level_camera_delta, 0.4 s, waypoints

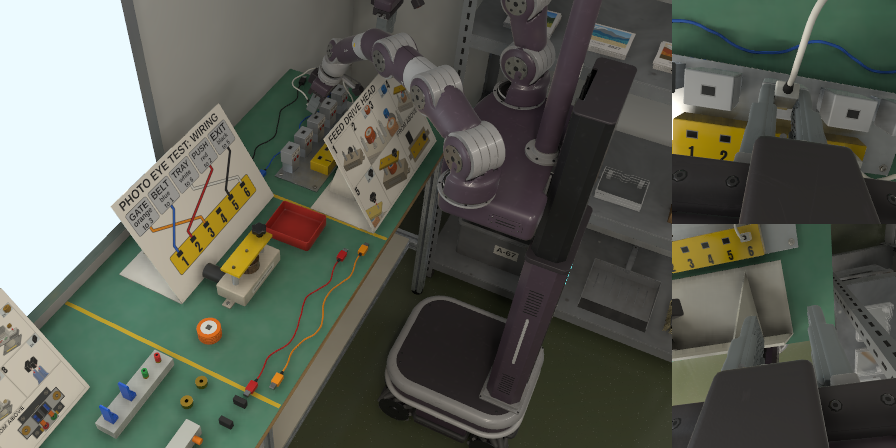R 149 1144 1786, -6 100 4, 46 -1 89, 40. L -45 1332 1697, -33 93 16, 46 1 89, 17. Base. Camera 1456, 1 73 68, 100 -1 0

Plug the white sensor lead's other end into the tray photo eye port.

R500500500 L500502499500500500483 B500500500
